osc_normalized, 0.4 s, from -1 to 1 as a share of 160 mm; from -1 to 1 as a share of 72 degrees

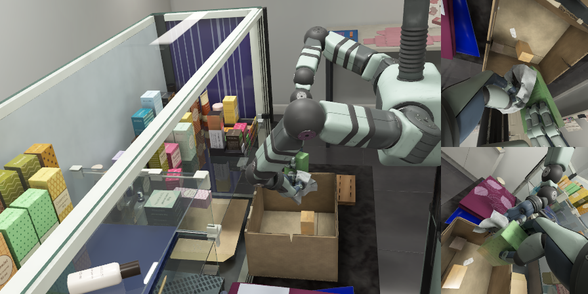R 369 5 372, -5 11 -99, 36 93 8, 38, tips 14 14 104, 18 65 106, 3 65 106, -11 65 102. L 374 52 345, -38 -92 -5, 29 -17 94, 0, tips 8 -39 103, 18 -39 105, 3 -45 108, -10 -38 102. Base. Camera 269 1230 1093, 24 -85 -46, -97 -21 -11

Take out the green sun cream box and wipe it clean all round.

[0.000, 0.000, 0.000, 0.000, 0.000, 0.000, 0.42, 0.000, 0.000, 0.000, 0.000, 0.000, 0.000, 0.000, 0.000, 0.000, 0.000, 0.000, 0.000, -0.024, -0.046, -0.004, 0.000, 0.000, 0.000, 1.00, 0.000, 0.000, 0.000, 0.000, 0.000, 0.000, 0.000, 0.000, 0.000, 0.000, 0.000, 0.000, 0.000, 0.000, 0.000]
